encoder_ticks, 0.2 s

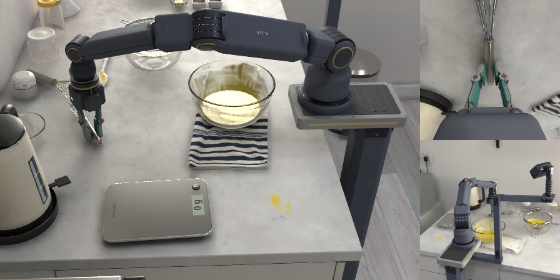R joints -23 68 -49 60 48 70 42, 673 19 24, 0 0 -100, -89 -46 0, 16. Camera 441 1156 879, -4 -79 -62, -100 4 0
1785,2818,1494,2732,2590,2848,2527,16

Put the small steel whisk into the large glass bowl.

1769,2771,1483,2764,2570,2866,2523,0
